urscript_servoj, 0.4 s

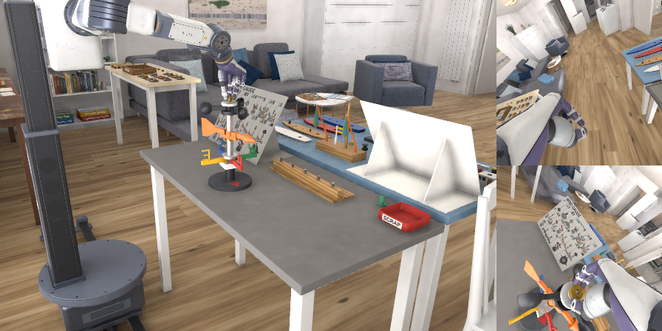R joints 63 98 -75 106 110 -45 -34, 440 -470 319, -1 -1 -100, 85 53 -1, 21, tips 15 29 124, 24 65 125, 6 65 126, -10 42 56, -22 42 51. L joints 49 102 -26 128 85 -75 57, 418 402 513, 5 -13 -99, -94 -35 0, 0, tips 15 -38 125, 16 -56 126, 6 -44 74, -10 -40 66, -22 -39 59. Torso joints 809. Base. Camera -225 -1683 598, 49 80 -36, 85 -52 0
servoj([1.0945, 1.7018, -1.3152, 1.8454, 1.9121, -0.7790, -0.5862]) # right
rq_move(199) # right
set_thumb([0.015, 0.029, 0.124]) # right
set_index([0.024, 0.065, 0.125]) # right
set_middle([0.006, 0.065, 0.126]) # right
set_ring([-0.010, 0.042, 0.056]) # right
set_little([-0.022, 0.042, 0.051]) # right
servoj([0.8563, 1.7725, -0.4539, 2.2349, 1.4897, -1.3145, 0.9900]) # left
rq_move(255) # left
set_thumb([0.015, -0.038, 0.125]) # left
set_index([0.016, -0.056, 0.126]) # left
set_middle([0.006, -0.044, 0.074]) # left
set_ring([-0.010, -0.040, 0.066]) # left
set_little([-0.022, -0.039, 0.059]) # left
set_torso([0.809])
set_base([0.000, 0.000, 0.0000])

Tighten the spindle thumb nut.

servoj([1.0286, 1.7466, -1.2798, 2.0542, 1.2345, -0.7262, 0.5005]) # right
rq_move(238) # right
set_thumb([0.017, 0.044, 0.120]) # right
set_index([0.022, 0.057, 0.123]) # right
set_middle([0.006, 0.058, 0.123]) # right
set_little([-0.021, 0.042, 0.051]) # right
servoj([0.8547, 1.7692, -0.4509, 2.2347, 1.4881, -1.3182, 0.9908]) # left
rq_move(254) # left
set_thumb([0.014, -0.039, 0.124]) # left
set_middle([0.006, -0.044, 0.075]) # left
set_ring([-0.010, -0.041, 0.066]) # left
set_little([-0.021, -0.039, 0.059]) # left
set_base([0.000, 0.000, -0.0001])
